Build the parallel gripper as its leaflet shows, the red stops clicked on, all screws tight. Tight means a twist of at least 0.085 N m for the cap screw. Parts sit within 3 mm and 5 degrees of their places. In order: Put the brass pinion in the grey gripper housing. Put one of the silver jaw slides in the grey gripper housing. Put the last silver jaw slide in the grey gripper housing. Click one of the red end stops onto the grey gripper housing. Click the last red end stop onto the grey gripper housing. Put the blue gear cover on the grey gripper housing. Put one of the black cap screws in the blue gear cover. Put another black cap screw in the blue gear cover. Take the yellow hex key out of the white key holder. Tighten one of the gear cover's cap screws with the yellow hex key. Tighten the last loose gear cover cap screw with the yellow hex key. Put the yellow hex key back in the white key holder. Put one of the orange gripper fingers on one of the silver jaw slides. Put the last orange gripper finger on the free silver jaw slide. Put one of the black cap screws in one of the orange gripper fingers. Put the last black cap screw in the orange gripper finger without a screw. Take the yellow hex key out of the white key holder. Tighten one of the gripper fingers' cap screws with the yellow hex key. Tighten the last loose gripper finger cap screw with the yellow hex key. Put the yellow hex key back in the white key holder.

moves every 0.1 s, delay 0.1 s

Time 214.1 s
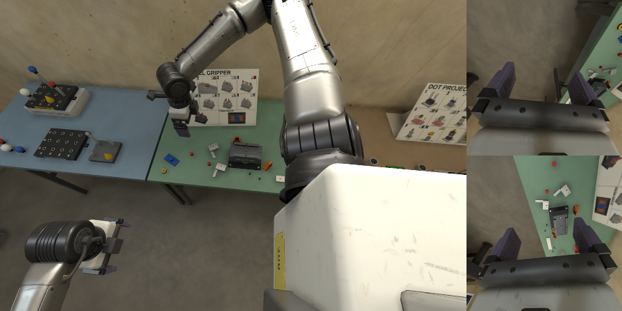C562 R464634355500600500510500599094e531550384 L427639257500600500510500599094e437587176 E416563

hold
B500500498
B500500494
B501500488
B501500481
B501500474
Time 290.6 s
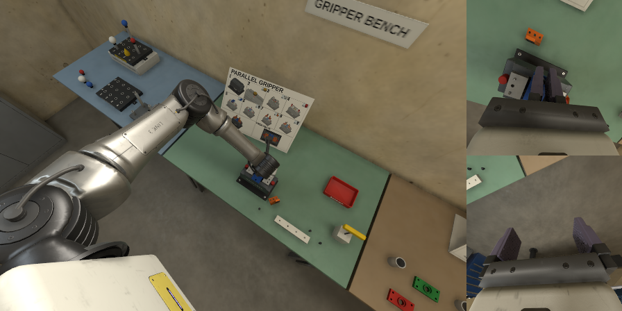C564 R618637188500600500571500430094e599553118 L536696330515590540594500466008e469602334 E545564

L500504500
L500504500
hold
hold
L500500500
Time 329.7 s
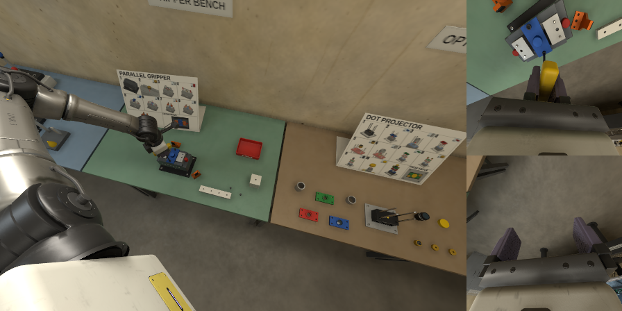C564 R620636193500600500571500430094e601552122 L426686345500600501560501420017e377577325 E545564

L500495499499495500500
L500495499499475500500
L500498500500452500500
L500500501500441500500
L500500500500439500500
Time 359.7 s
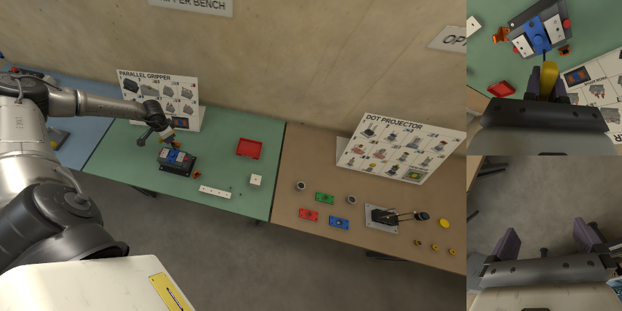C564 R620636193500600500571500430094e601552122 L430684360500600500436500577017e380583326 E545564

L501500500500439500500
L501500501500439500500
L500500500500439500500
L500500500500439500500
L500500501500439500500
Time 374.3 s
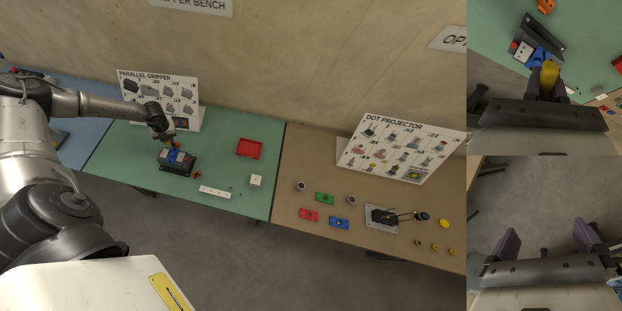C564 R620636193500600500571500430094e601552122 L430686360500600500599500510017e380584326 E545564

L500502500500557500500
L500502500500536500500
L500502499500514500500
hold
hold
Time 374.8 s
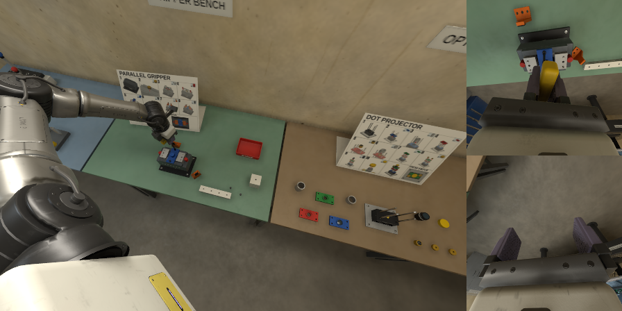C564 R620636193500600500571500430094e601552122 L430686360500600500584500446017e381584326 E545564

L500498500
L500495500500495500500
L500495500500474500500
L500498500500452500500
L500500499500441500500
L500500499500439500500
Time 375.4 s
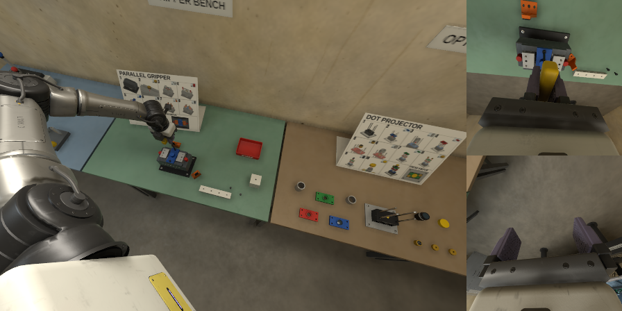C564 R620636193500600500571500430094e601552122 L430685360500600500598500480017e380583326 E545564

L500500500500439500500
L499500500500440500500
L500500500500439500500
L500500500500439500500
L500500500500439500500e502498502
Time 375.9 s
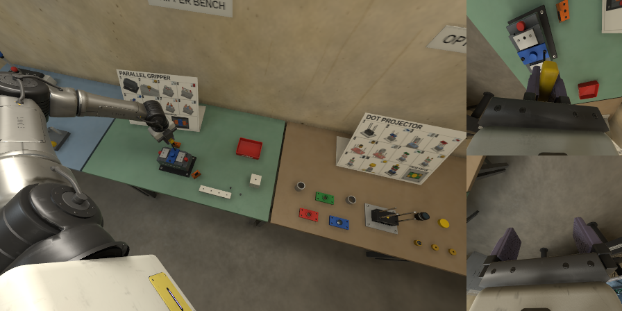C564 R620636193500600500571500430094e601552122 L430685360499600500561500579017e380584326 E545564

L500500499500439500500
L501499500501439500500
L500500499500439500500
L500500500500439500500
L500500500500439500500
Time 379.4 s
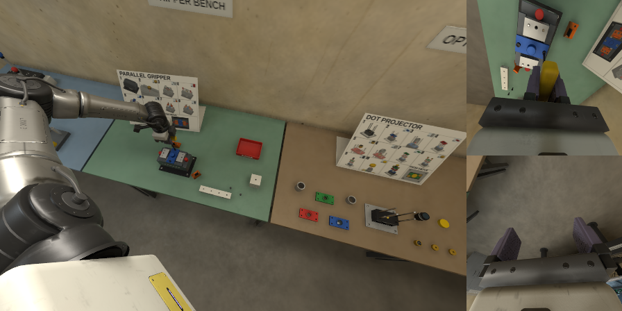C564 R620636193500600500571500430094e601552122 L430686360499600500523500597017e380585326 E545564

L500502500500561500500
L500502500499561500500
L500502500499561500500
L500502499500561500500
L500502499500561500500
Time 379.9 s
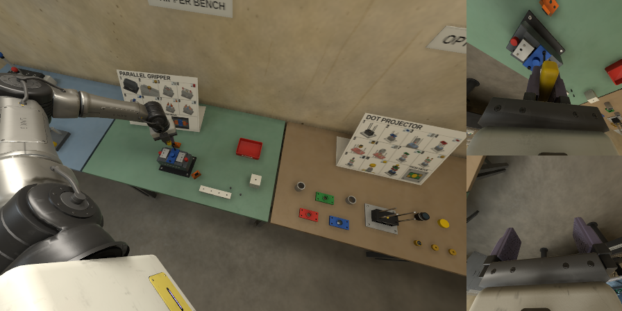C564 R620636193500600500571500430094e601552122 L430686360500600500598500521017e381585326 E545564

L500502499500557500500
L500502500500536500500
hold
hold
hold
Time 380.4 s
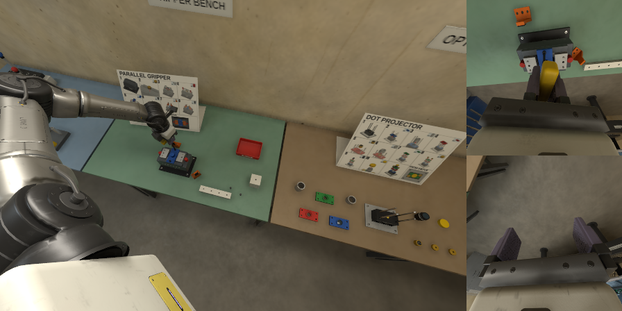C564 R620636193500600500571500430094e601552123 L430686360500600500585500447017e381585326 E545564

L500498499
L500495499500496500500
L500495500499475500500
L500498500499452500500
L500500500500441500500
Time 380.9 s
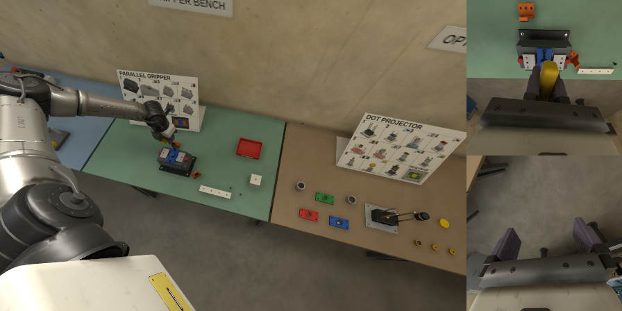C564 R620636193500600500571500430094e601552123 L430685360500600500595500469017e380583326 E545564

L500500499500439500500
L500500500500439500500
L500500500500439500500e502498502
L500500499500439500500
L500499500500439500500
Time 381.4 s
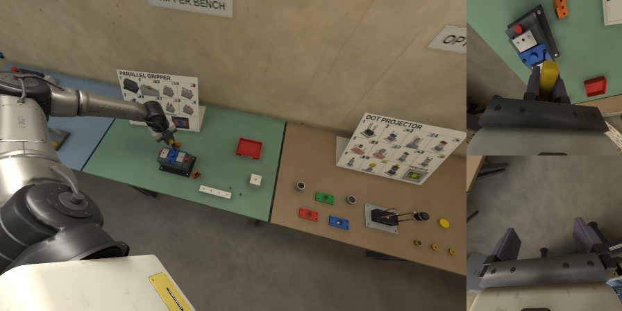C564 R620636193500600500571500430094e601552123 L430685360500600500569500572017e380584326 E545564

L499500499500439500500
L500500500500439500500
L500500500500439500500
L500500500500439500500
L500500500500439500500
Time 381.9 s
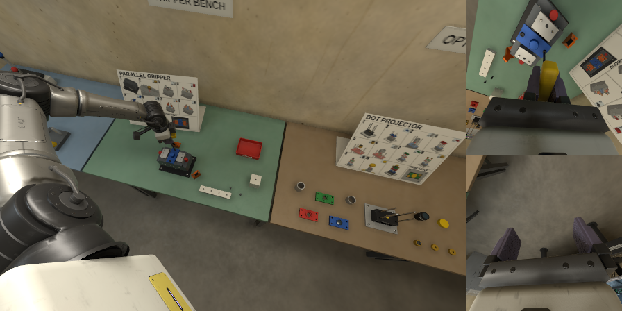C564 R620636193500600500571500430094e601552123 L430685360500600500465500594017e380583326 E545564

L501500500500439500500
L500500500500439500500
L500500500500439500500
L500500500500439500500
L501500500500439500500
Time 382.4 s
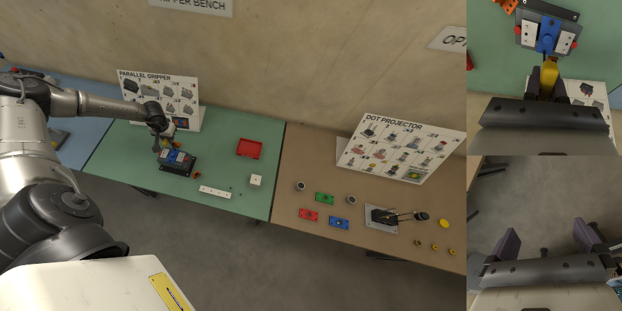C564 R620636193500600500571500430094e601552123 L430685360500600500400500509017e380584326 E545564

L501500500500439500500
L501500500500439500500
L500500500500439500500
L500500500500440500500
L500499501500440500500
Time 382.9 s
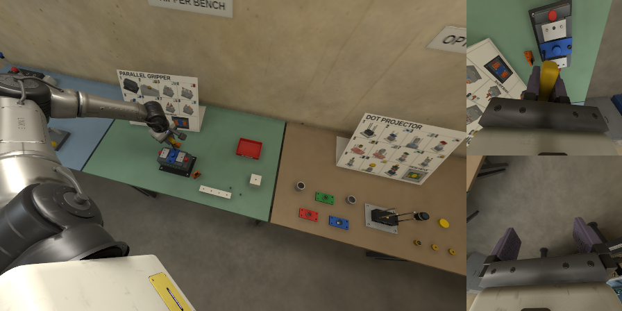C564 R620636193500600500571500430094e601552123 L430685360500600500449501414017e380584326 E545564

L500500501500443500500
L500500500500464500500
L500500500500486500500
hold
hold
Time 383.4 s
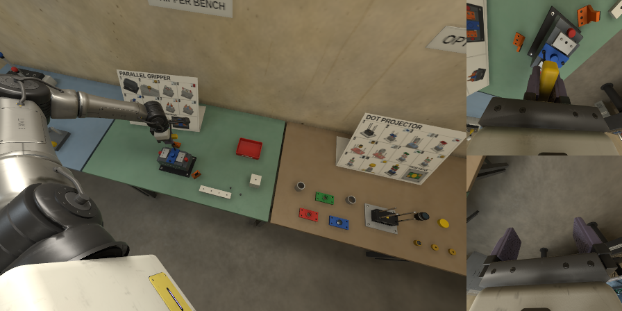C564 R620636193500600500571500430094e601552123 L430685360500600501512501401017e380585326 E545564

L500503500
L500506500500504500500
L500505500500525500500
L500502499499547500500
L500502499500559500500
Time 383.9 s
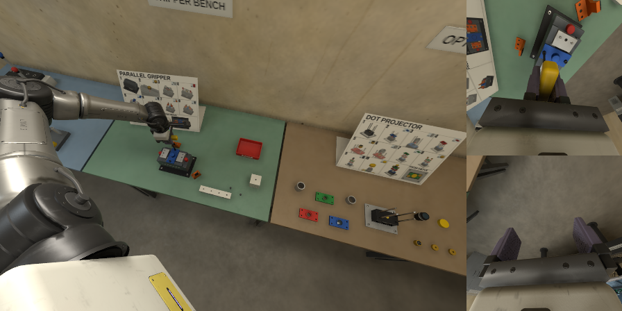C564 R620636193500600500571500430094e601552123 L430687360500600500488500401017e380586325 E545564

L500501499500561500500
L500501499500562500500
L500501499500561500500
L500501499500561500500
L500502499500561500500
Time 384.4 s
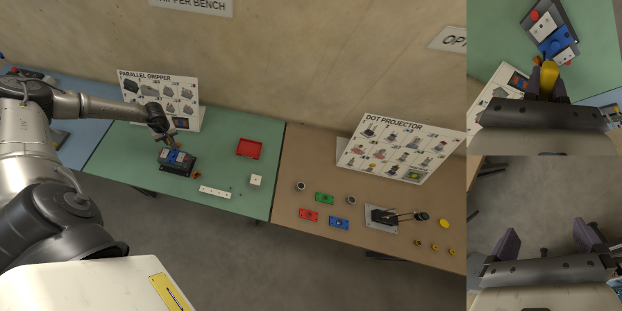C564 R620636193500600500571500430094e601552123 L430687360500600500406500467017e380586326 E545564

L500502499500561500500
L500502499500561500500
L500502500500561500500
L500502500499561500500
L500502500499561500500
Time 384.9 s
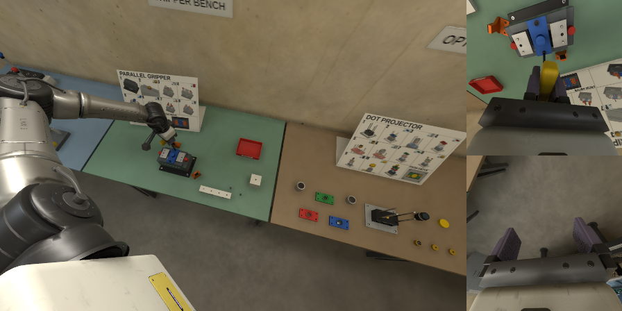C564 R620636193500600500571500430094e601552123 L430687360499600500430500571017e380585326 E545564

L500502499500560499500
L500502499500553499500
L500502499500545500500
L500502499500541500500
L500502500500540500500
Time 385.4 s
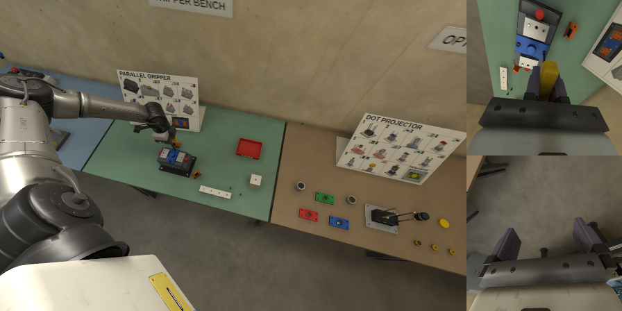C564 R620636193500600500571500430094e601552123 L430687360499600500518500598017e381585326 E545564

L500502500499540500500
L500502500499539500500
L500502499500530500500
L500502499500520500500
L500502499500515500500
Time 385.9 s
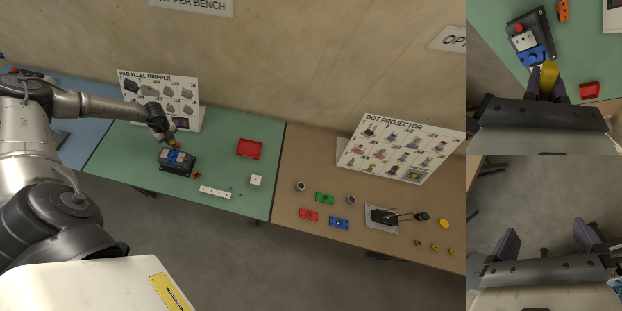C564 R620636193500600500571500430094e601552123 L430687360499600501573500568017e381585326 E545564

L500500500500494500500
hold
hold
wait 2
L500498500
L500497500
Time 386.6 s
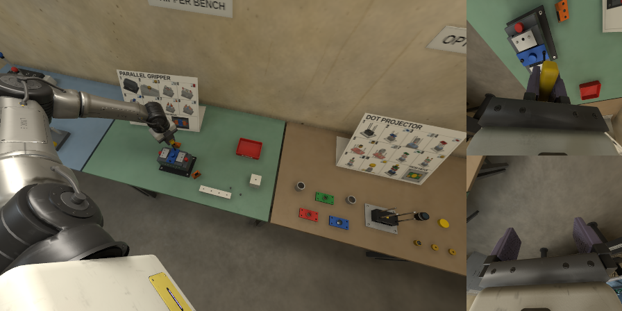C564 R620636193500600500571500430094e601552123 L430687360499600500571500570017e381585326 E545564

L500495500499500499500
L500494500
L500490500500500500500
L502486499
L508487498500499500500
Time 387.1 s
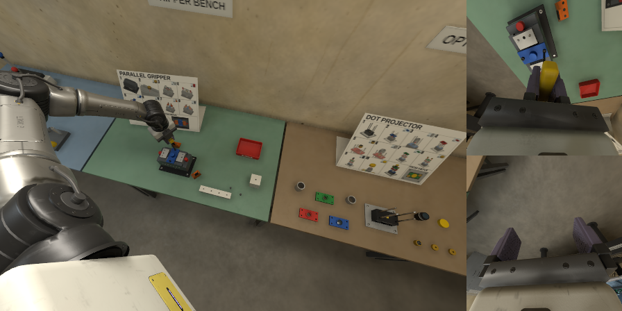C564 R620636193500600500571500430094e601552123 L430685360500600500571500570017e380583326 E545564

L517491495500497500500
L531496489500495500500
L543499484500493500500
L551500482500492500500
L556500481500492500500
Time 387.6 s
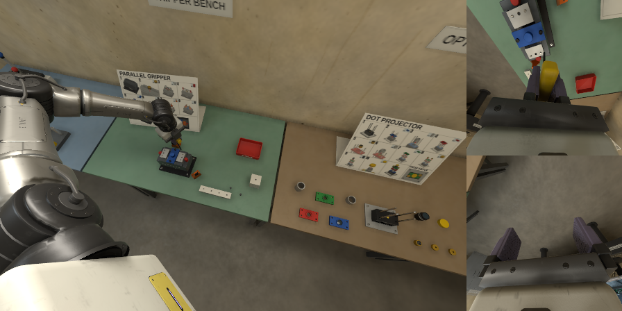C564 R620636193500600500571500430094e601552123 L442680356500600500566500575017e382586327 E545564

L558500481500491500500
L558501480500491500500
L557503480500491500500
L557506480500491499500
L557510480500491499500
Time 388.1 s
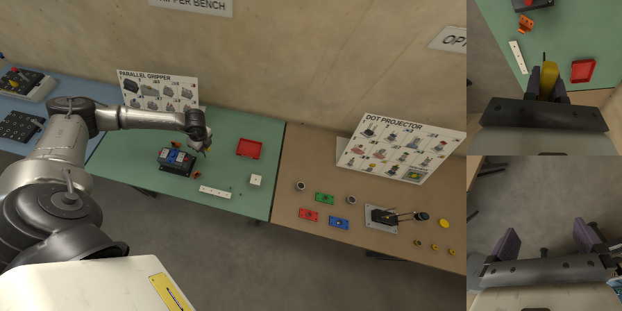C564 R620636193500600500571500430094e601552123 L470680347499600500555500584017e397607329 E545564

L556514480500491500500
L556517479500491500500
L557518479500492500500
L557518480500492500500
L556518481501491500500
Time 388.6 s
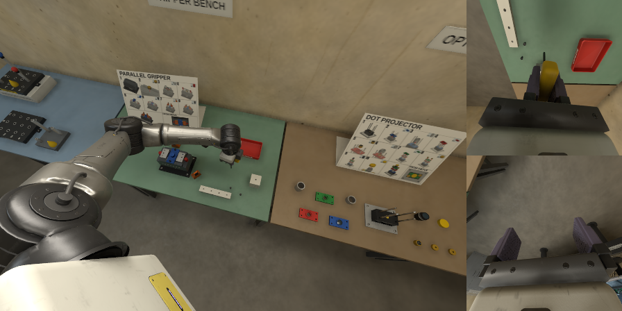C564 R620636193500600500571500430094e601552123 L503688335500600500538501592017e423626327 E545564

L550516483501492500500
L543514486500493499500
L529510490500495499500
L518506494
L507504498
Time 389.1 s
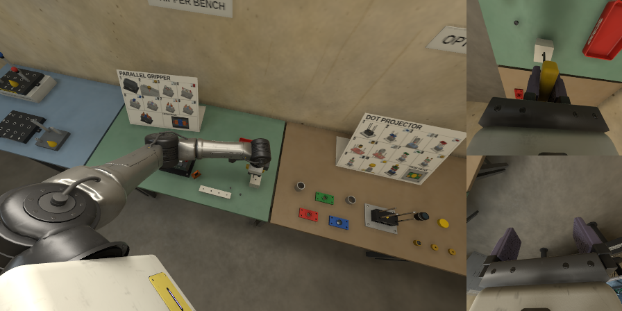C564 R620636193500600500571500430094e601552123 L526695327500600500526500597017e447635321 E545564

L502503500
L499502500
L500501499500499500500
L500500500
hold
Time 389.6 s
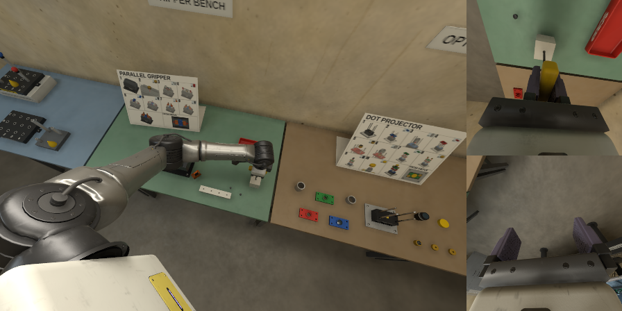C564 R620636193500600500571500430094e601552123 L529697326500600500525500597017e449635320 E545564

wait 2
L500500500
L500502500
L501504500500501501500
L501505499
L501504500500500500500
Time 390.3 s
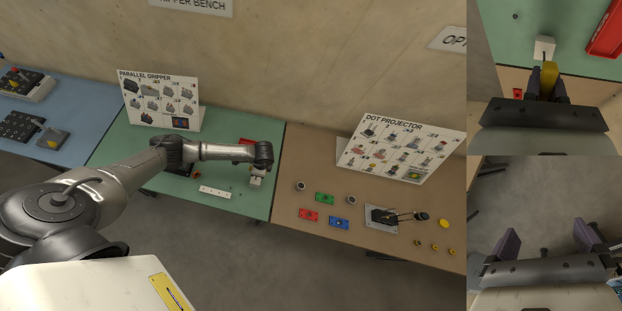C564 R620636193500600500571500430094e601552123 L529698326500600500525500597017e450636319 E545564

L499504500
L499504500
L500504500
L500504500
hold
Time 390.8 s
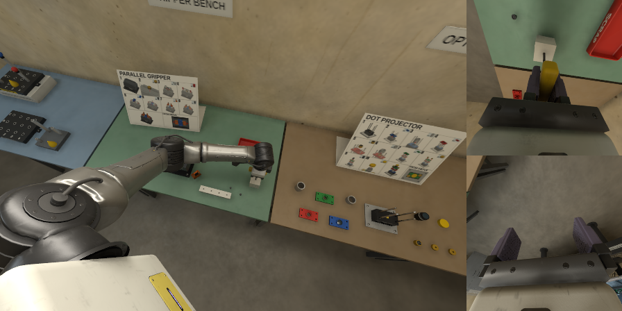C564 R620636193500600500571500430094e601552123 L529700326500600500525500597017e450636319 E545564

L500501499
hold
L500500500
hold
L500504500
L500508500
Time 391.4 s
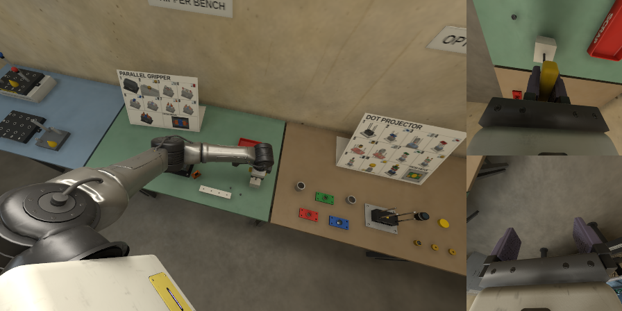C564 R620636193500600500571500430094e601552123 L529701326500600500525500597017e450636319 E545564

L500512500
L500513500
L500514500
L500514500
L500512501
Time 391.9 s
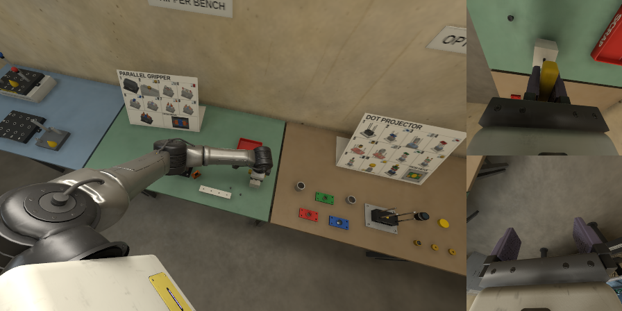C564 R620636193500600500571500430094e601552123 L530708326500600500525500597017e452638317 E545564

L500510501
hold
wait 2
L500500500500500500517
hold
hold
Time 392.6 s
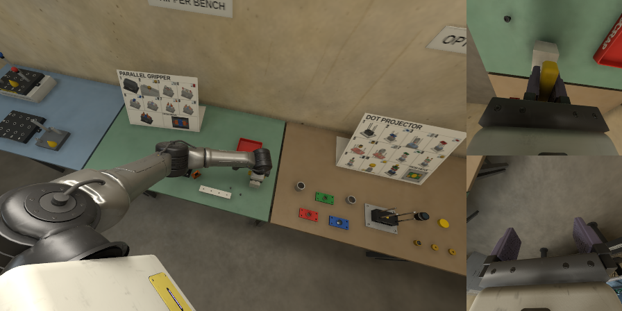C564 R620636193500600500571500430094e601552123 L530711326500600500525500597017e453639315 E545564

hold
hold
hold
hold
hold
L500492500
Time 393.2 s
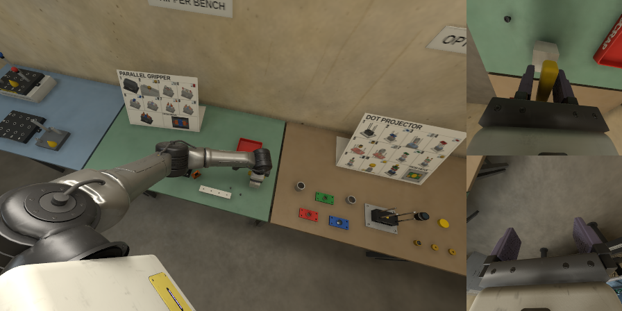C564 R620636193500600500571500430094e601552123 L530711326500600500525500597034e453639315 E545564

L500483500500500500496
L499473501
L499469500
L497477500500499500506
L493489501500497500500
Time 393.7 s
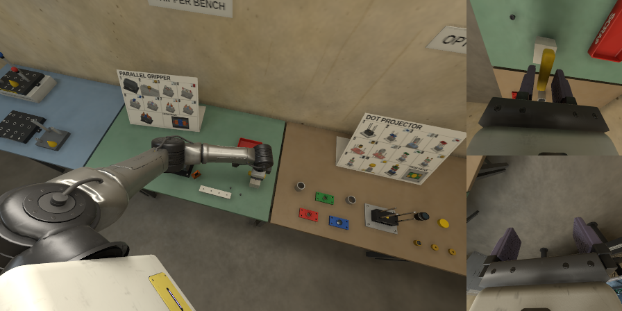C564 R620636193500600500571500430094e601552123 L529701326500600500525500597030e450636319 E545564

L481497502500493501500
L468499504500489501500
L454501506500484500500e455501500
L445501507500480500500
L440502506499477500500
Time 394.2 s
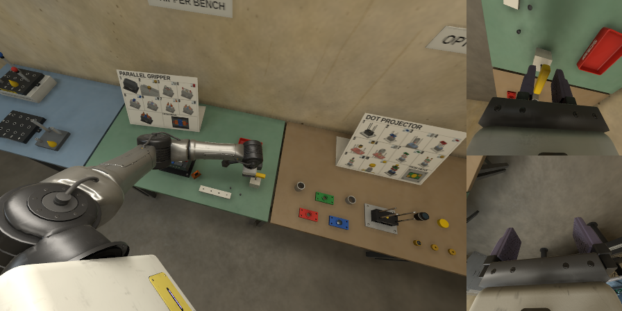C564 R620636193500600500571500430094e601552122 L519698328499600500512500599030e437635320 E545564

L439502507500477500500
L439506507500477500500
L439510506500478500500
L439515506500478500500
L440517506500478500500
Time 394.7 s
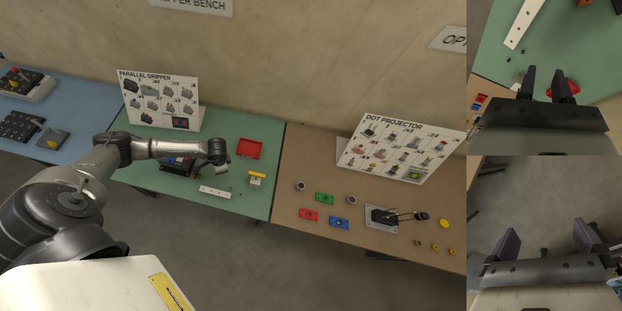C564 R620636193500600500571500430094e601552122 L484700331500600500467500594030e407629318 E545564

L445516506500480500500
L454513506500483500500
L468510504500488500500
L481506503500492500500
L492503501
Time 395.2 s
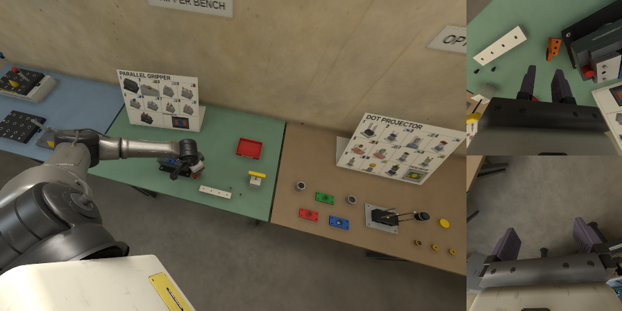C564 R620636193500600500571500430094e601552122 L458708334500600500438500579030e390621314 E545564

hold
L500500500
hold
hold
L500510500
L500520499500501500500
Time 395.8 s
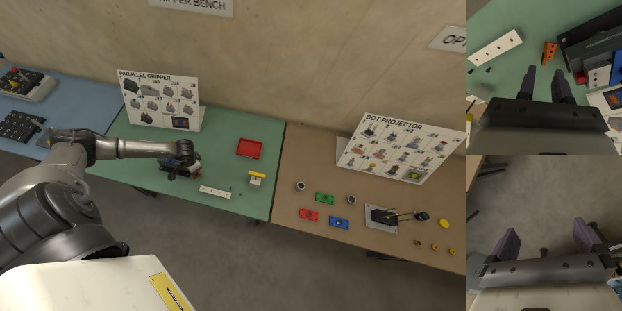C564 R620636193500600500571500430094e601552122 L456709335500600500436500577030e389620314 E545564

L500526498
L500526499
L500524500
L500519500
L500513500
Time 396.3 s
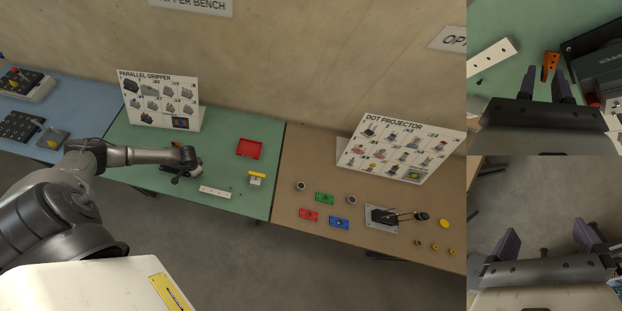C564 R620636193500600500571500430094e601552123 L456722334500600500436500577030e393627311 E545564

L500508501
hold
hold
hold
L500500500500500500470
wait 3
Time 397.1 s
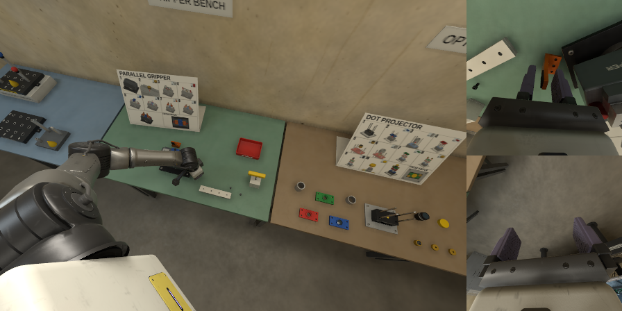C564 R620636193500600500571500430094e601552123 L456725334500600500436500577030e395630310 E545564

hold
hold
hold
hold
hold
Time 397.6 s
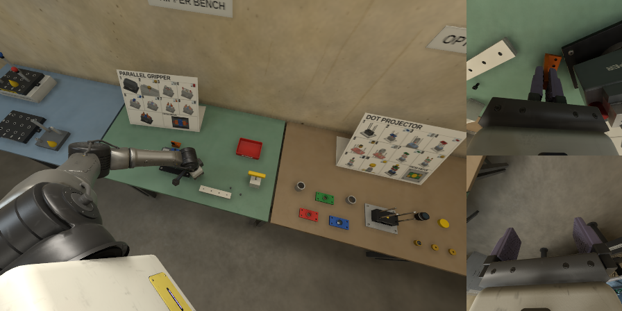C564 R620636193500600500571500430094e601552123 L456725334500600500436500577009e395630310 E545564

hold
L500491500
L500480500
L499465501
L498454501
L495449503500498501500
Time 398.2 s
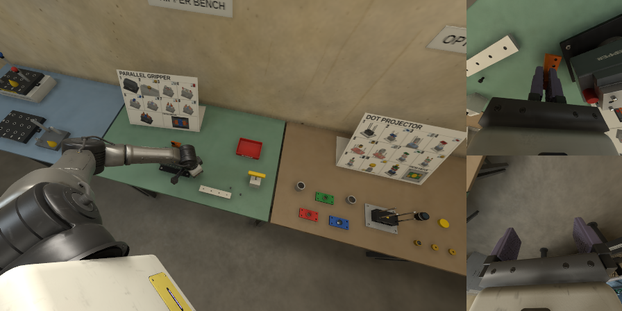C564 R620636192500600500571500430094e601552123 L456717334500600500436500577009e392625312 E545564

L491449505499495501500
L480453512499489500500
L467460519499483500500
L455476526500476500500
L449492530500473500500
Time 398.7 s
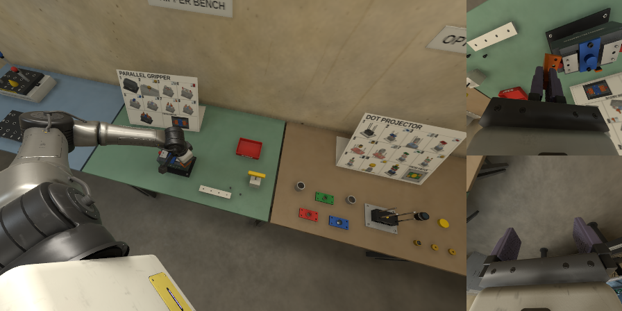C564 R620636193500600500571500430094e601552122 L447692339500600500425500566009e380603319 E545564

L449503529500474500500
L455507526500477500500
L468508518500483500500
L481507511501489501500
L492506505
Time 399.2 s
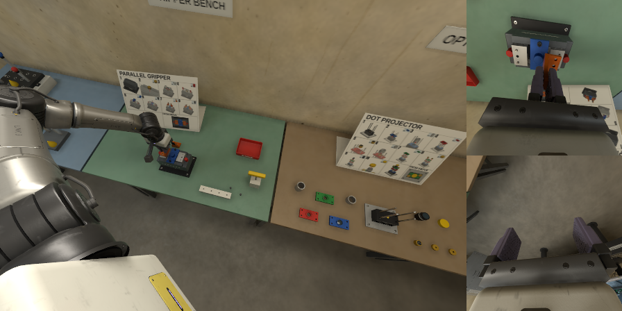C564 R620636193500600500571500430094e601552122 L423692353500600499404500529009e376588321 E545564

L498507502500499500500
L500506500
L500504500
hold
hold
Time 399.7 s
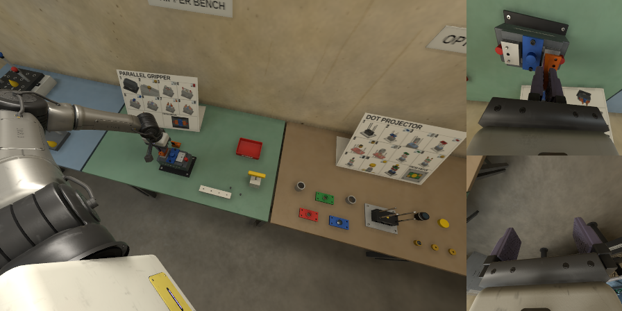C564 R620636193500600500571500430094e601552123 L421695354500600500403500525009e376590320 E545564

L500500500
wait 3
L500501500
L500503501500499500500
L500504501
L500503500
L500503500
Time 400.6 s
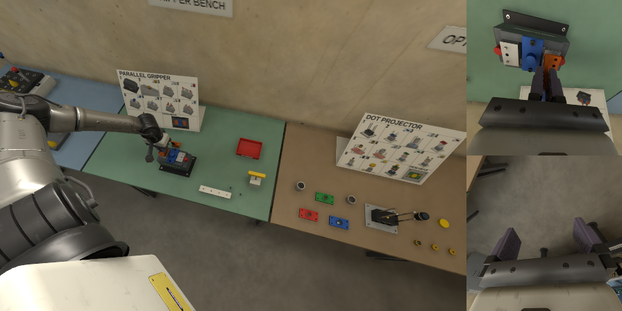C564 R620636193500600500571500430094e601552123 L421696354500600500403500524009e376592320 E545564

L500503500
L500503500
hold
hold
hold
